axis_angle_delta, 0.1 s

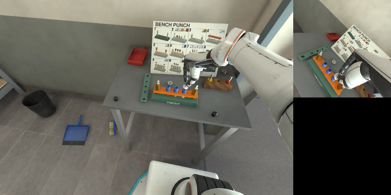R 515 67 140, 2 1 -100, 93 37 2, 0, tips 21 52 176, 23 80 178, 9 64 89, -15 61 79, -31 60 72. Base. Camera 15 171 597, 62 12 -78, 19 -98 0

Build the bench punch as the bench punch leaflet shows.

position: -0.1 0.1 -0.2; gripper: 0.0; thumb: 0.2 1.0 -0.3; index: 0.1 -0.9 -0.3; middle: 0.0 0.0 0.0; ring: 0.0 0.0 -0.1; little: 0.1 0.0 0.0
base: 0.0 0.0 0.0
